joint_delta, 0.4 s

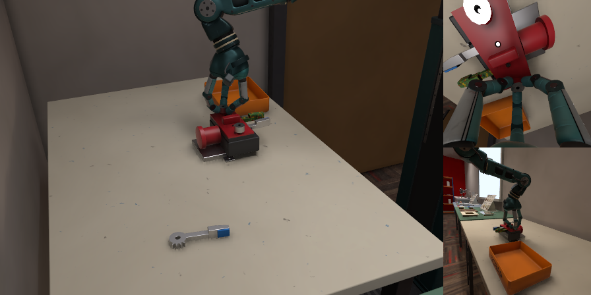R joints 18 35 42 15 -102 30, 510 -122 83, 12 -13 -98, 66 -73 18, 17, tips 0 -17 150, 15 9 150, -14 8 150. Torso joints 845. Base. Camera 782 850 535, -23 -84 -49, -96 28 -3

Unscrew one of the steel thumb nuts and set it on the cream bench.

R469510485264476035525t500539469i456475452m543475454 B500500500
